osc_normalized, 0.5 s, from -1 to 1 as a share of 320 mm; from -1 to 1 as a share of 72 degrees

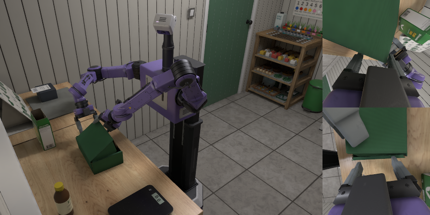R 507 -86 81, 1 46 -89, 100 3 3, 86. L 467 -12 129, 22 -71 -67, 58 -46 68, 72. Base. Camera 903 1035 904, -53 -67 -52, -79 61 1

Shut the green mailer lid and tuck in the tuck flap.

[0.000, 0.000, 0.000, 0.000, 0.000, 0.000, -0.83, -0.023, 0.015, -0.041, 0.004, 0.129, 0.001, -0.12, 0.000, 0.000, 0.000]
